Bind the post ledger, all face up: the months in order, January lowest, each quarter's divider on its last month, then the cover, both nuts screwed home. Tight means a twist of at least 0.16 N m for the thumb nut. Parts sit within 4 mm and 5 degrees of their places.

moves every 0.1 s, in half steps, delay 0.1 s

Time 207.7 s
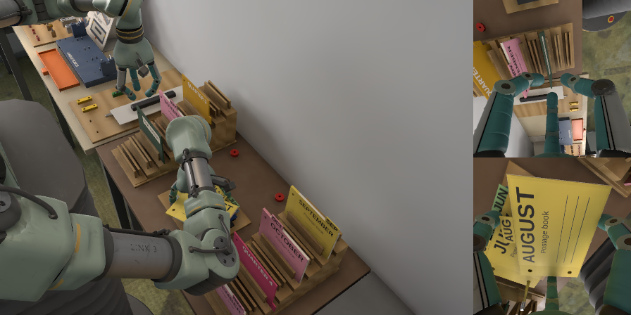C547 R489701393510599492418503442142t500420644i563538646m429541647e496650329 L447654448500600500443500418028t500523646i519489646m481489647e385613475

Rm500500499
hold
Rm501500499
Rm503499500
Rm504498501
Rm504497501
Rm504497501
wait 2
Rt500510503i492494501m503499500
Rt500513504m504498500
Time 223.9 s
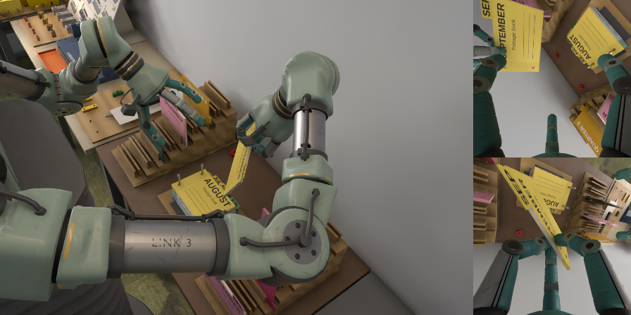C547 R516646397467590530473461588001t500492644i511505646m495501645e522613313 L481647413569570483428564472138t500577647i567462646m433462647e398658440

R477518502506532523500 L570536468506524470500e502556396
R484510501 L564540474504520473500e502542411
L553536479504516479500e503530432
L538526486504512484500e503518454
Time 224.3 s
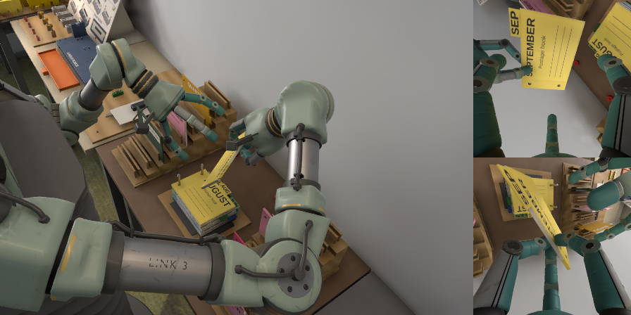C547 R512650398461583541499455589001t500492644i511505646m495501645e520620308 L492651406577558475437576484138t500577647i567462646m433462647e398668424

L521514493
L509506496
hold
hold
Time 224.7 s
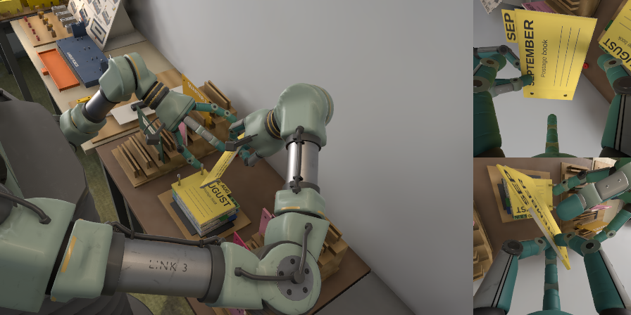C547 R512650398461582541500455589001t500492644i511505646m495501645e520620307 L497654405580553471442581488138t500577647i567462646m433462647e398670418

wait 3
R497496501 L497496501
R495496502
hold
hold
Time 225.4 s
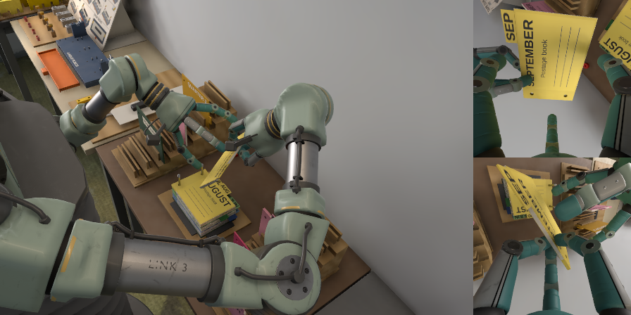C547 R511650398461582541500455589001t500492644i511505646m495501645e520620307 L497655405580553471442581488138t500577647i567462646m433462647e398670418

L496496500
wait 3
L508504497500504500500
L519510494501508498500
L529516490501510498500
